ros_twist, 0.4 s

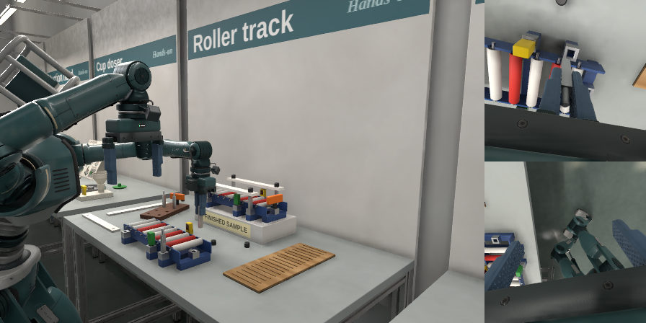R 358 -361 340, 0 0 -100, -73 -68 0, 110. L 538 15 146, -1 0 -100, 51 -86 -1, 11. Base. Camera 415 -1147 468, 22 97 -13, 97 -22 1

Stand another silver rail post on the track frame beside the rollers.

right_twist: {linear: {x: 0.000, y: 0.000, z: 0.000}, angular: {x: 0.00, y: 0.00, z: 0.00}}
right_gripper: {position: 0.110}
left_twist: {linear: {x: 0.005, y: -0.017, z: -0.070}, angular: {x: 0.00, y: -0.01, z: -0.01}}
left_gripper: {position: 0.000}
cmd_vel: {linear: {x: 0.000, y: 0.000}, angular: {z: 0.000}}
